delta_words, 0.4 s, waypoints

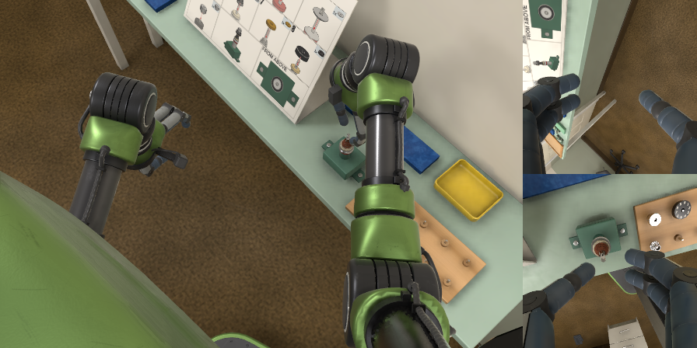R 119 846 510, 6 99 -11, 52 -13 -85, 30, tips 0 -24 145, 12 23 147, -12 23 147. L -214 822 482, 20 82 53, -48 56 -68, 60, tips 0 39 146, 12 -38 146, -12 -38 146. Base. Camera 1867, -5 89 44, 100 6 0

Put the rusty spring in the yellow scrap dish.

R left 3 down 6 away 5 tipaway 0t500500500i500500500m500500500 L near 1 tipaway 0 open 1t500501500i500499500m500499500 B500500500
